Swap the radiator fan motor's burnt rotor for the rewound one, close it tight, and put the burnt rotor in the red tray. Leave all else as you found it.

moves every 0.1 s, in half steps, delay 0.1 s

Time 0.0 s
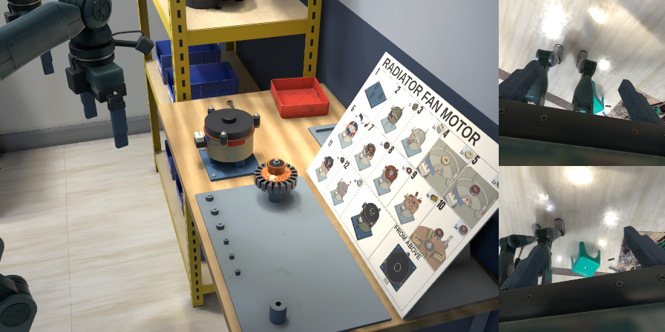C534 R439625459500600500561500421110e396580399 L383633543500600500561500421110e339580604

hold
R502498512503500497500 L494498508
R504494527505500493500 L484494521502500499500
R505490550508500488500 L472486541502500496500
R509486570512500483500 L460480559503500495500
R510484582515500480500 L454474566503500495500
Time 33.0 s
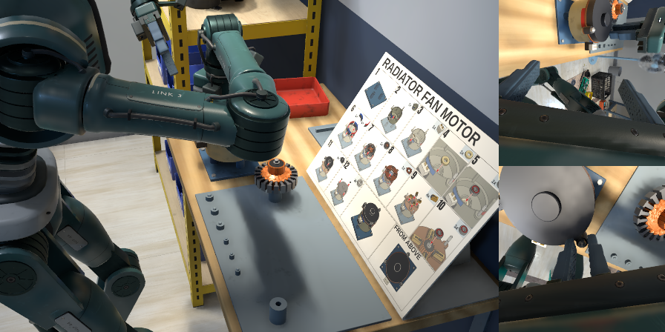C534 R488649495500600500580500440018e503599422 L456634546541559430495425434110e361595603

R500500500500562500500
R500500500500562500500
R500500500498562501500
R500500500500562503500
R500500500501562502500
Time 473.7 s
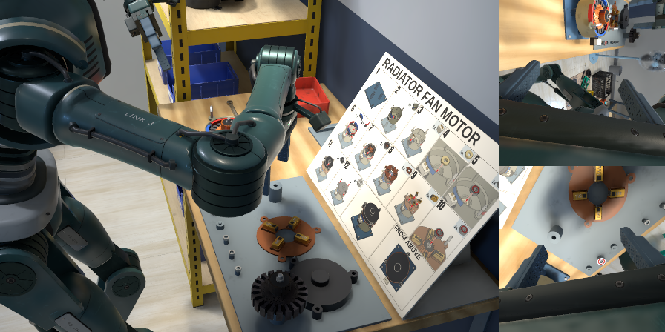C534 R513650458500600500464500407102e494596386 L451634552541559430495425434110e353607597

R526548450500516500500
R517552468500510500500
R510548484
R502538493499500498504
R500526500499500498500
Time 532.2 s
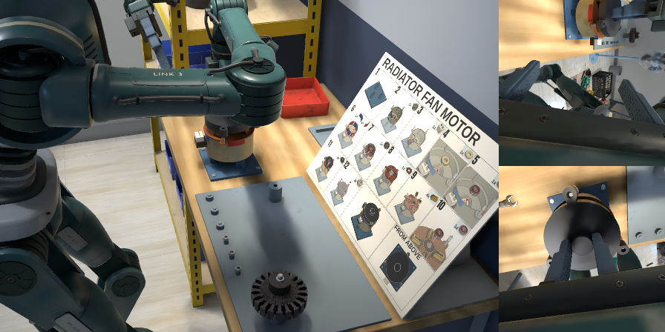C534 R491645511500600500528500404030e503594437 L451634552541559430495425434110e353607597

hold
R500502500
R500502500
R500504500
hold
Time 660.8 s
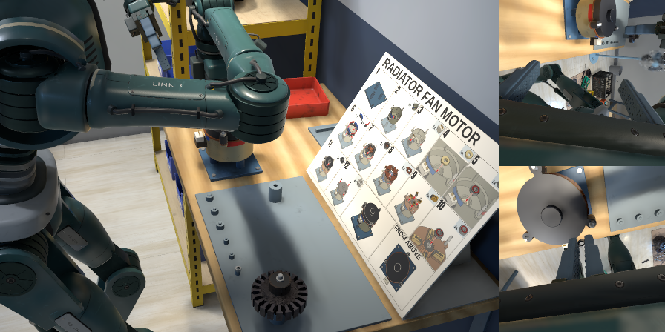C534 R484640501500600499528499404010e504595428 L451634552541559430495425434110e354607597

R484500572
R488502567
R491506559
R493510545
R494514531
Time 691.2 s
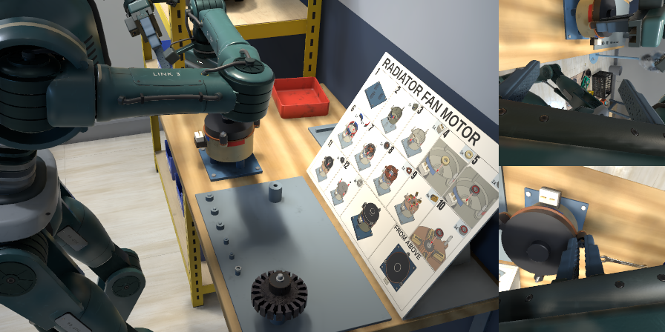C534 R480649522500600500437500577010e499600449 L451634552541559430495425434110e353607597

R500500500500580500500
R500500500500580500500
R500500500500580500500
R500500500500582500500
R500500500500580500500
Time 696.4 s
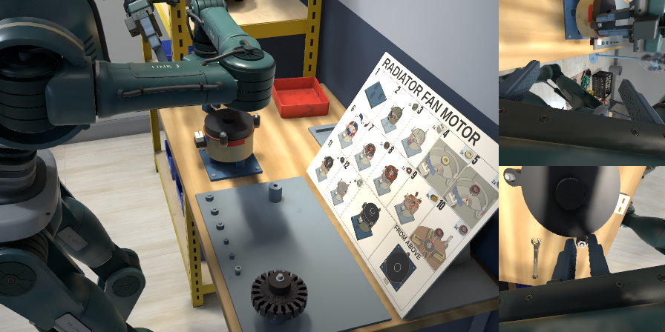C534 R480649522499600500430500429018e500595449 L451634552541559430495425434110e353607597

hold
hold
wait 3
R498500501500500500495
hold
R500500500500500500495
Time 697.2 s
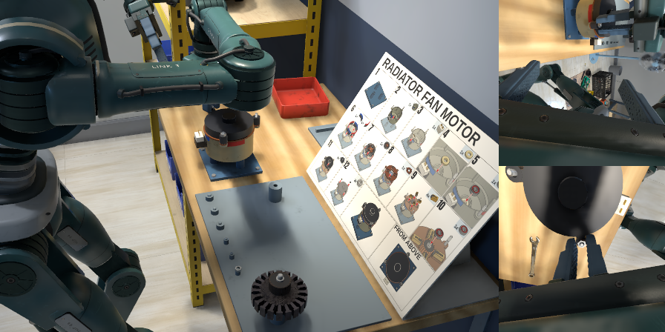C534 R480649522499600500431500428013e500595449 L451634552541559430495425434110e353607597

hold
R502500499500500500497
hold
hold
hold
hold
R500500500
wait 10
R500500500500510500500
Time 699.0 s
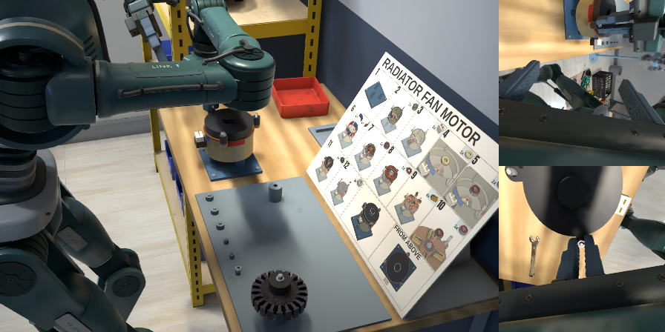C534 R480649522499600500431500428010e499595449 L451634552541559430495425434110e353607597

R500500500500540500500
R500500500500568500500
R500500500500578500500
R500500500500580500500
R502500499500580500500
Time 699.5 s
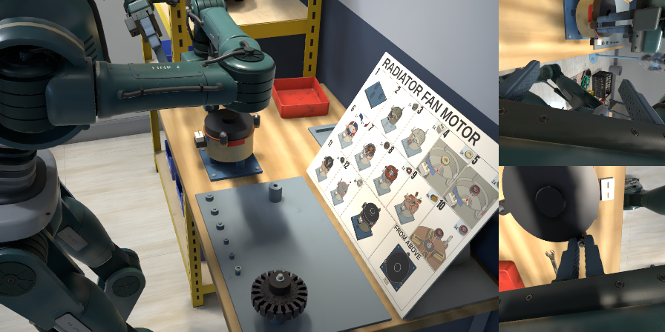C534 R480649522500600501405500470010e499595449 L451634552541559430495425434110e354607597

R502500499500580500500
R502500499500580500500
R502500499500580500500
R500500500500580500500
R500500500500580500500
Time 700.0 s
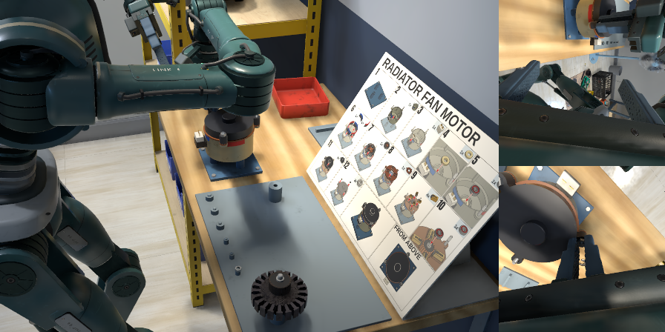C534 R480649522500600501409500542010e499597449 L451634552541559430495425434110e353607597

R500500500500580500500
R500500500500580500500
R500500500500580500500
R500500500500580500500
R500500500500580500500
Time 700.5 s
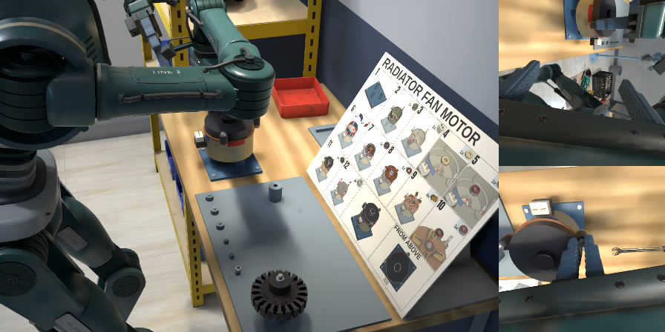C534 R481649522501600501463500593010e499598449 L451634552541559430495425434110e354607597

R499500498500580500500
R499500498500582500500
R499500498501580502500
R500500500501580502500
R500500500500578500500
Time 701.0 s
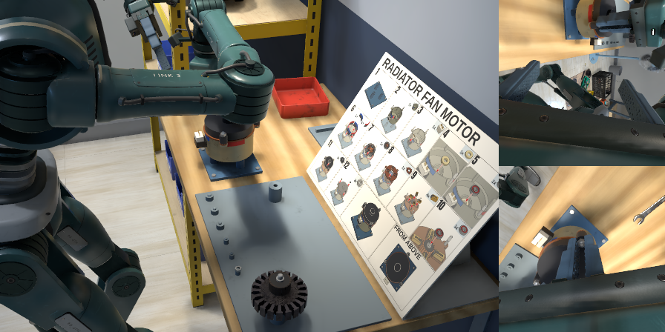C534 R481649522501600501536499593010e499600449 L451634552541559430495425434110e354607597

R500500500500570500500
R500500500500540500500
hold
hold
R500500500500500500508
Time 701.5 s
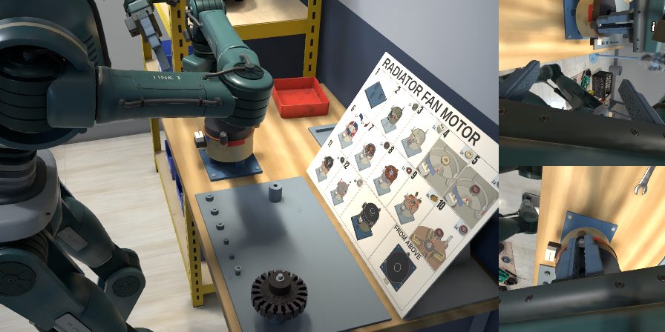C534 R481649522501600500569499572010e498602449 L451634552541559430495425434110e353607597

hold
hold
hold
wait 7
R500500500500492500500
R500500500500470500500
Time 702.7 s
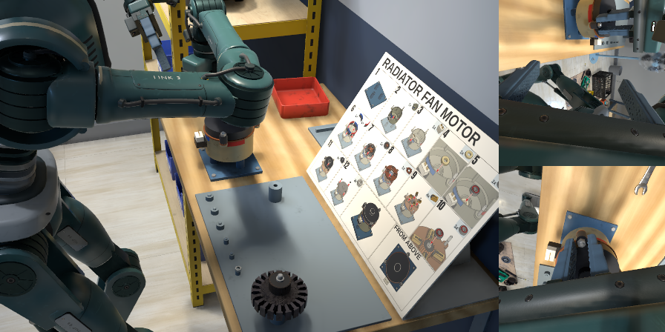C534 R481649522501600500569499572018e498602449 L451634552541559430495425434110e353607597

R500500500500448500500
R498500501500438500500
R498500501500438500500
R500500500500438500500
R500500500500438500500
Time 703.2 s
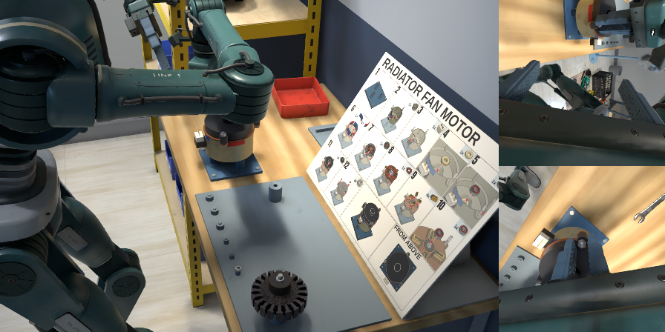C534 R480649522501600501526499596018e499600449 L451634552541559430495425434110e353607597

R500500500500438500500
R498500501500438500500
R498500501500438500500
R500500500500438500500
R501500502500438500500
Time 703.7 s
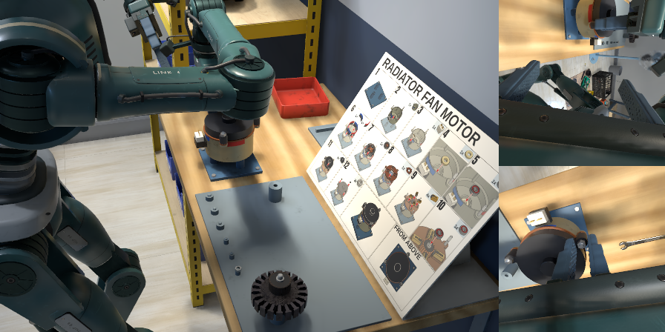C534 R480649522500600501469499595018e499598449 L451634552541559430495425434110e353607597

R501500502500438500500
R500500500500436500500
R502500499500438500500
R500500500500438500500
R500500500500438500500
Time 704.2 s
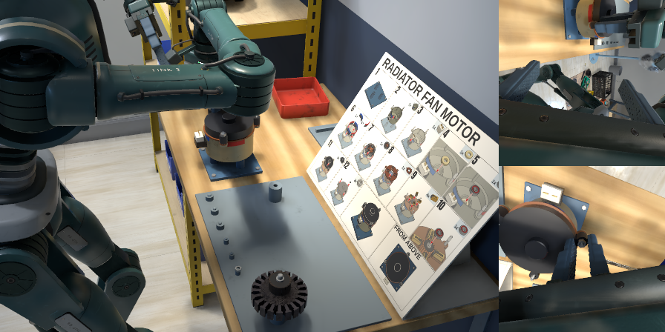C534 R480649522500600501422499562018e499597449 L451634552541559430495425434110e353607597

R500500500500438500500
R500500500500438500500
R500500500500438500500
R499500498500438500500
R499500498500438500500
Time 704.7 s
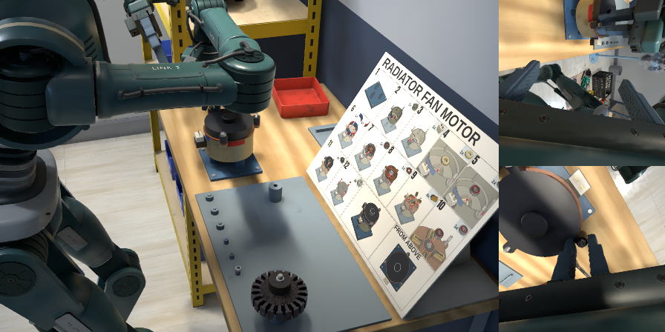C534 R480649522499600501400499509018e500596449 L451634552541559430495425434110e353607597

R500500500500438500500
R501500502500438500500
R500500500500438500500
R500500500500438500500
R500500500500438500500
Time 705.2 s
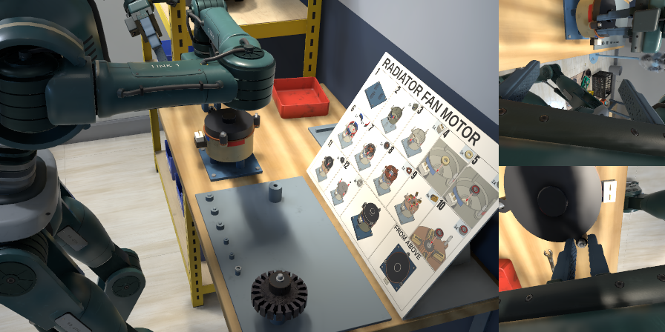C534 R480649522499600500412500453018e500595449 L451634552541559430495425434110e353607597

R500500500500446500500
R500500500500468500500
hold
hold
hold
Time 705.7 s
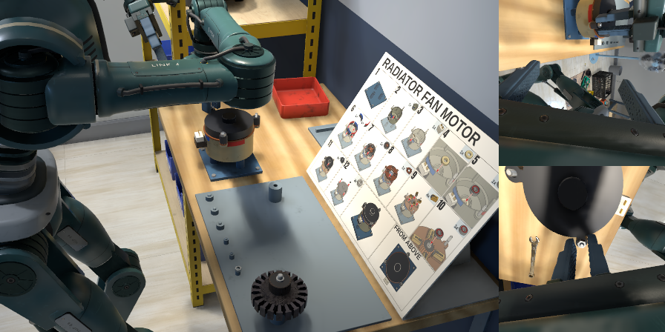C534 R480649522499600500431500428018e500594449 L451634552541559430495425434110e353607597

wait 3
R500500500500500500495
hold
R500500500500500500495
R500500500500500500496
hold
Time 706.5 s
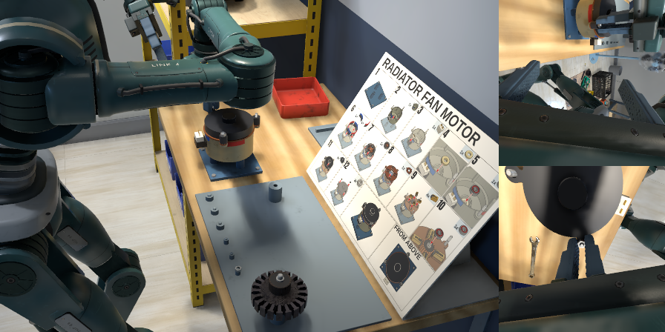C534 R480649522499600500431500428010e500594449 L451634552541559430495425434110e353607597

R500500500500500500497
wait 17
R500500500500510500500
R500500500500540500500
R500500500500566500500
R500500500500578500500
R500500500500580500500
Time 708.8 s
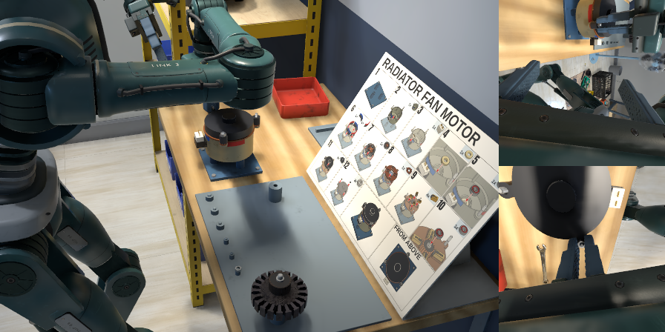C534 R480649522499600500414500449010e500594449 L451634552541559430495425434110e353607597

R500500500500580500500
R500500500500580500500
R500500500500582500500
R500500500500580500500
R500500500500580500500
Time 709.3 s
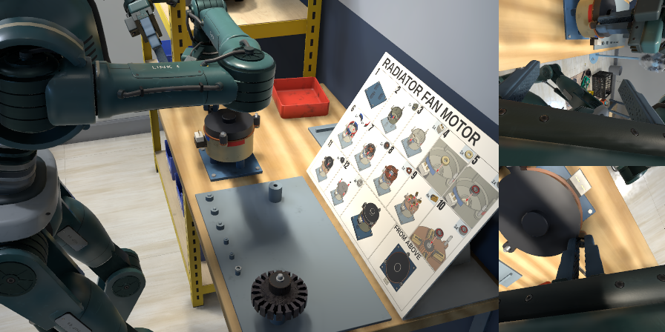C534 R480649522500600501402500521010e500595449 L451634552541559430495425434110e353607597

R500500500500580500500
R500500500500580500500
R500500500500580500500
R500500500500580500500
R500500500500580500500
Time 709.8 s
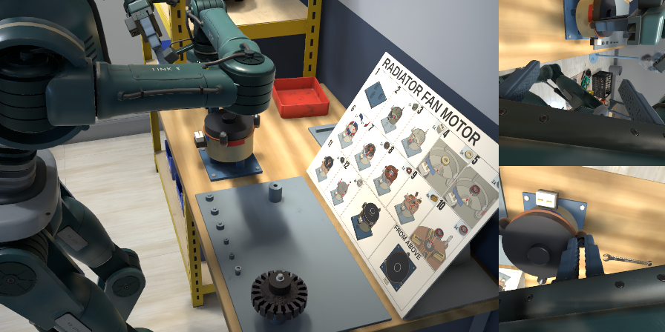C534 R480649522500600501443499582010e499597449 L451634552541559430495425434110e353607597

R500500500500580500500
R500500500500580500500
R500500500500580500500
R500500500500580500500
R500500500500580500500
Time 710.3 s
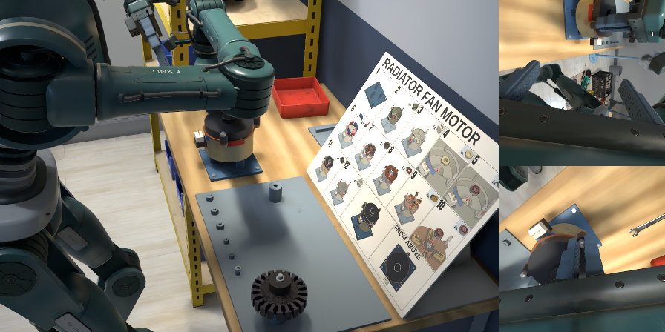C534 R480649522501600500514499599010e499598449 L451634552541559430495425434110e354607597

R500500500500580500500
R500500500500572500500
R500500500500540500500
R500500500500512500500
hold
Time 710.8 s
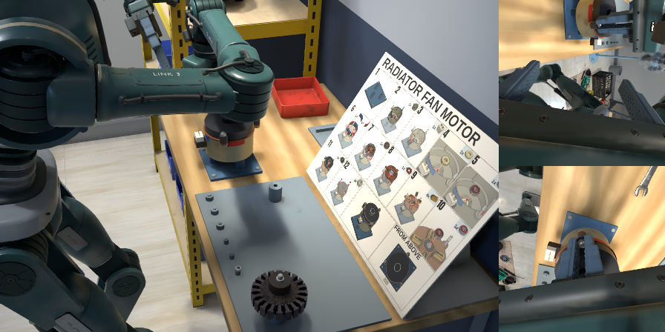C534 R480649522501600500569499572010e499600449 L451634552541559430495425434110e353607597

hold
R500500500500500500508
hold
hold
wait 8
R500500500500492500500
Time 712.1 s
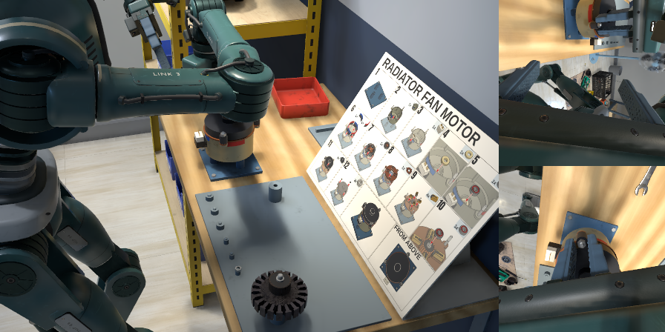C534 R480649522501600500569499572018e499600449 L451634552541559430495425434110e353607597

R500500500500470500500
R500500500500448500500
R500500500500438500500
R500500500500436500500
R500500500500438500500
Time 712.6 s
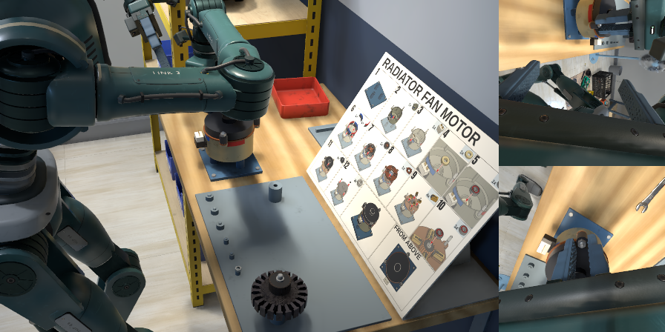C534 R480649522501600500542499591018e499599449 L451634552541559430495425434110e353607597

R500500500500438500500
R500500500500438500500
R500500500500438500500
R501500502500438500500
R501500502500438500500
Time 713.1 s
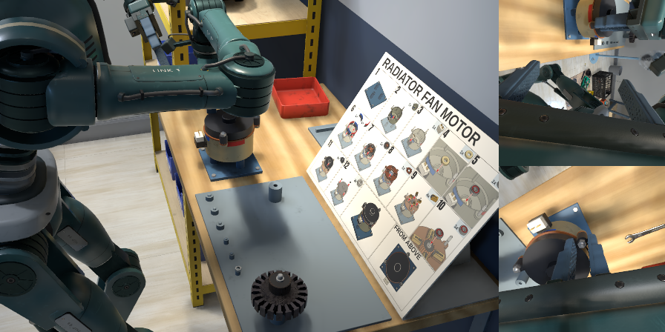C534 R480649522501600501486500599018e499597449 L451634552541559430495425434110e353607597

R500500500500438500500
R500500500500438500500
R500500500500438500500
R500500500500440500500
R500500500500438500500
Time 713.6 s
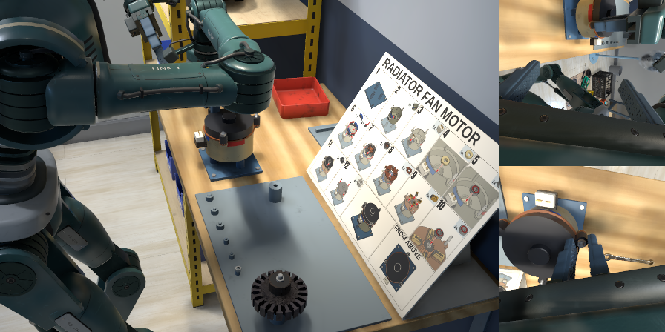C534 R480649522500600501434500575018e499596449 L451634552541559430495425434110e353607597

R500500500500438500500
R500500500500438500500
R500500500500438500500
R500500500500438500500
R499500498500438500500
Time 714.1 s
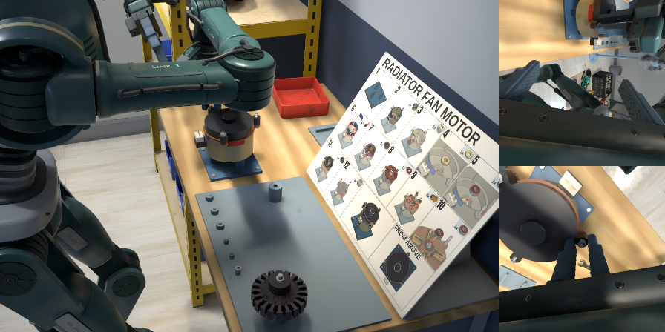C534 R480649522500600501404500526018e500595449 L451634552541559430495425434110e353607597

R499500498500436500500
R500500500500438500500
R501500502500438500500
R500500500500438500500
R500500500500438500500
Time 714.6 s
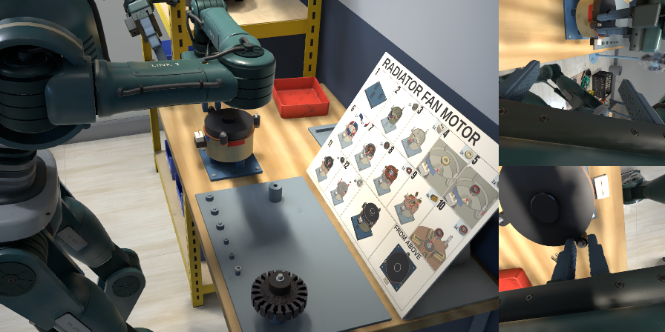C534 R480649522500600501405500469018e500594449 L451634552541559430495425434110e353607597

R500500500500438500500
R500500500500446500500
R500500500500468500500
hold
hold
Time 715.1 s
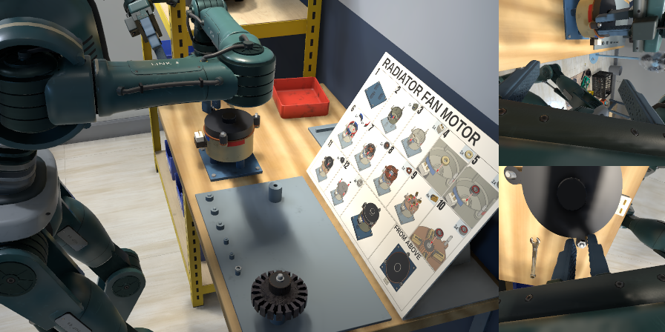C534 R480649522500600500430500428018e500593449 L451634552541559430495425434110e353607597

hold
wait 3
R498500501500500500495
hold
R500500500500500500495
hold
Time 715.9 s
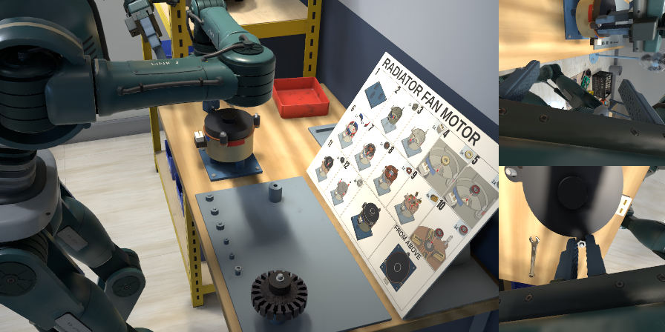C534 R480649522499600500431500428013e500593449 L451634552541559430495425434110e353607597

R500500500500500500497
hold
hold
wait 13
R500500500500510500500
R502500499500540500500
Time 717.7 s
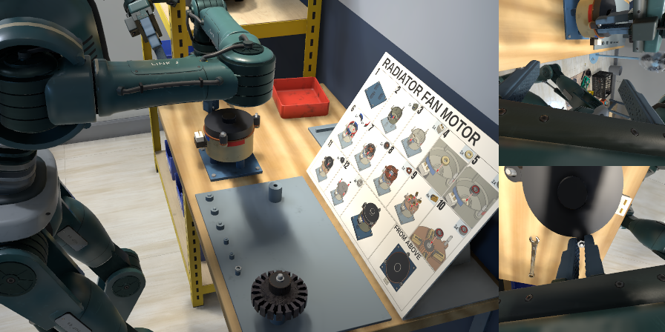C534 R480649522499600500431500428010e500593449 L451634552541559430495425434110e353607597

R502500499500568500500
R502500499500578500500
R500500500500578500500
R500500500500580500500
R500500500500580500500
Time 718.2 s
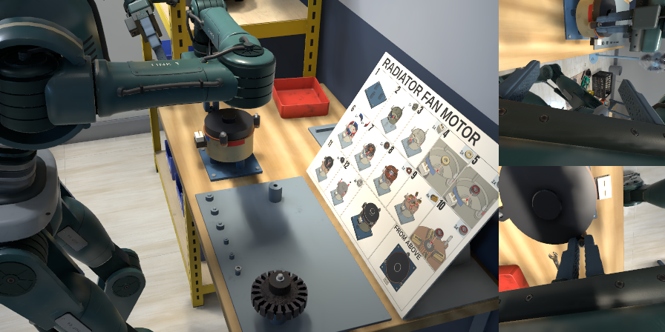C534 R480649522500600501403500476010e500594449 L451634552541559430495425434110e353607597

R502500499500580500500
R502500499500580500500
R502500499500580500500
R500500500500580500500
R500500500500580500500
